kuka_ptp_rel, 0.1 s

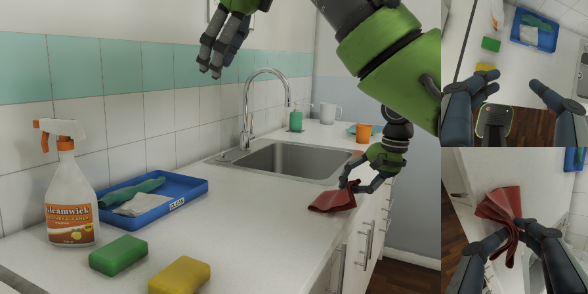R joints 13 -14 107 1 -89 -12, 468 -284 70, 69 0 -72, 72 -1 69, 0, tips 0 -10 147, 12 7 148, -12 7 147. L joints 1 18 121 47 -97 114, 601 131 380, 46 -12 -88, 13 -97 21, 44, tips 0 31 145, 12 -30 147, -12 -30 147. Torso joints 842. Base. Camera 282 627 381, 52 -82 -24, -84 -54 1

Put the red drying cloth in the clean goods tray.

R: PTP_REL {A1 0.08, A2 1.18, A3 0.20, A4 0.79, A5 -2.13, A6 1.01}
L: PTP_REL {A1 -0.28, A2 -0.04, A3 0.21, A4 -0.10, A5 -0.33, A6 -0.44}
L: GRIP(44.6)
